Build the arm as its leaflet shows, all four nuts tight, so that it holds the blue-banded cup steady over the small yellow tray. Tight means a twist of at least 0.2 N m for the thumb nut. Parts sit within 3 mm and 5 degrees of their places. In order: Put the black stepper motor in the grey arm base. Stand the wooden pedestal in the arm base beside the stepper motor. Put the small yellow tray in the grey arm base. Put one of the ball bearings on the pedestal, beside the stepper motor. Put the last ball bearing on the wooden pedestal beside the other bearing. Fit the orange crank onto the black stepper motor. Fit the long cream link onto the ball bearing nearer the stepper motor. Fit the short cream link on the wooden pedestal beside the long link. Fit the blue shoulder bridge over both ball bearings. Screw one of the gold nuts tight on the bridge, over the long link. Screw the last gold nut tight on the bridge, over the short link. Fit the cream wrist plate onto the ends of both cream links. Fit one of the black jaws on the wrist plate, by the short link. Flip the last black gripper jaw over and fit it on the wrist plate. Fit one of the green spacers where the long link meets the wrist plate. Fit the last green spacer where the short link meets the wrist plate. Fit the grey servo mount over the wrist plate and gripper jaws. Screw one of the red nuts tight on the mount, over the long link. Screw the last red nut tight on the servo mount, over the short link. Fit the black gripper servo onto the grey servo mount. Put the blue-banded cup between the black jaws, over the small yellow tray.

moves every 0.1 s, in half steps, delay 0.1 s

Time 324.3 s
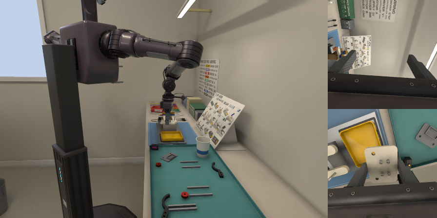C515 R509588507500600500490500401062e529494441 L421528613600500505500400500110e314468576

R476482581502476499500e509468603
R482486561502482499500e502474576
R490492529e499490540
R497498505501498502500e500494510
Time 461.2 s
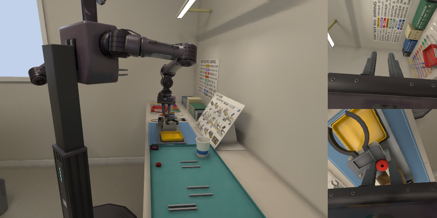C515 R508588538500600500407500536025e529493473 L431523610589500546500600500024e311526529

hold
hold
hold
R500498497500502500500
R500498497500504500510
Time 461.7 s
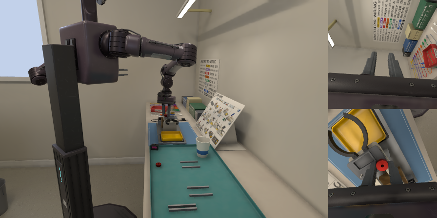C515 R508588538500600500407500538025e529493473 L431523610589500546500600500024e311526529

R500500497500504500508
hold
hold
hold
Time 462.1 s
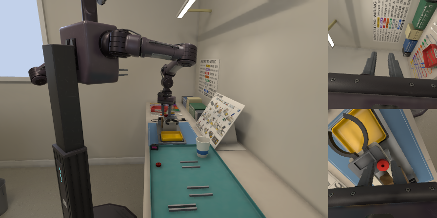C515 R508588538500600500408500540033e529494473 L432523610589500546500600500024e311526529

hold
hold
R499498498502456499500
R497498497502412499500
R499498496500398500500
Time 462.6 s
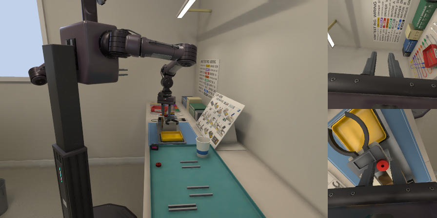C515 R508588538500600500404500527033e530493473 L432523610589500546500600500024e311526529

R500498497500398500500e500476510
R500498497500398500500
R499498498500396500500
R497500497500396500500
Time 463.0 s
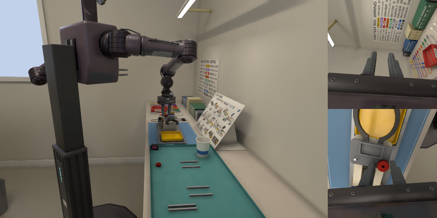C515 R508588538500600500412500452033e530489474 L432523610589500546500600500024e311526529

R497498497500396500500e497482513
R499498498502396499500 Le504504502
R500500497502398499500e499476511
R499500496500398500500
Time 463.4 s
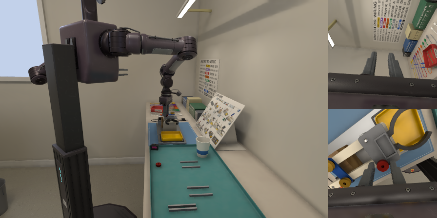C515 R508588538500600500473500404033e529485476 L432523610589500546500600500024e311526529

R500496500500396500500
R500498497500396500500
R500498497500398500500e494478515
R500500497500398500500
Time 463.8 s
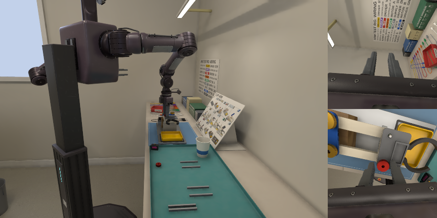C515 R508588538500600500549500413033e529481478 L432523610589500546500600500024e312526529

R499498498502404499493
R499498498502440499500
R500498497500478500500
hold
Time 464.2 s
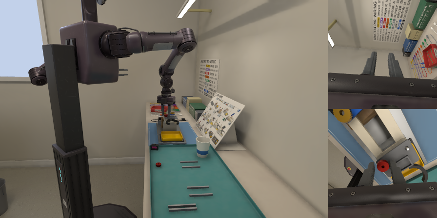C515 R508588538501600500591500459033e528476480 L432523610589500546500600500024e312527529

R499500498500502500493
R499500498500502500493
hold
R500500497500500500493
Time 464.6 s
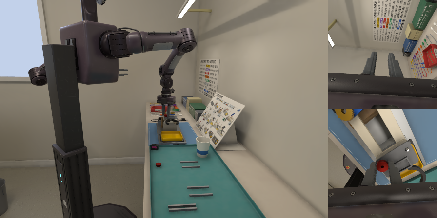C515 R508588538500600500592500461025e528476480 L431523610589500546500600500024e312527529

R500500497500500500504
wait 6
R500500497500546500500e502506499
R500500497500590500500
R500500497502608499504
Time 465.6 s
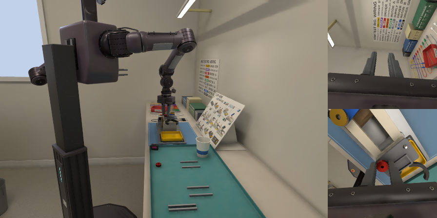C515 R507588538500600500581500441026e528477480 L431523610589500546500600500024e312526529

R500500497500600500500
R502500496500562500500
R500500497500524500500
hold
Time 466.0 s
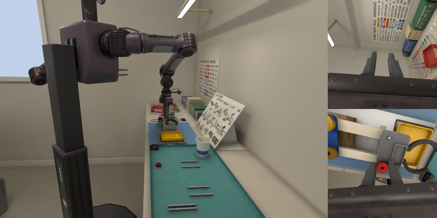C515 R508588538500600500535500406025e529482477 L432523610589500546500600500024e312526529

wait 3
R500498497500502500500
R500498497500504500510
R500500497500504500508e500494503
hold
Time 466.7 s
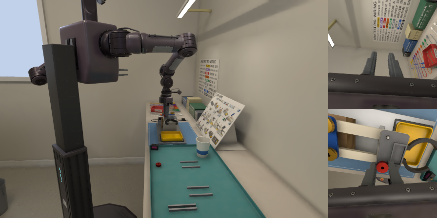C515 R508588538500600500534500406025e529482477 L432523610589500546500600500024e312526529

hold
R499498498
hold
hold
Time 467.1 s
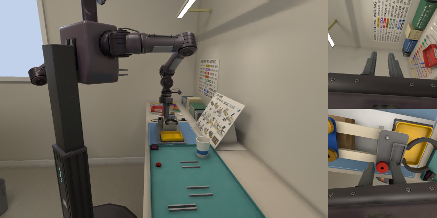C515 R508588538500600500533500405033e529481478 L432523610589500546500600500024e312527529

hold
hold
R499498498502460499500
R497498497502422499500
R499498496500410500500
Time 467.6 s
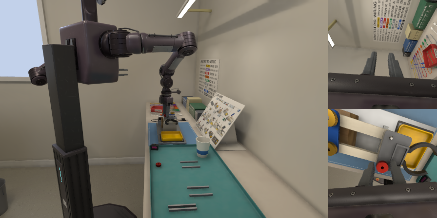C515 R508588538500600500558500419033e529480478 L432523610589500546500600500024e312527529

R497500497500408500500e494476515
R499500498500408500500
R497498497500414500493
R500498497500448500500e500502500
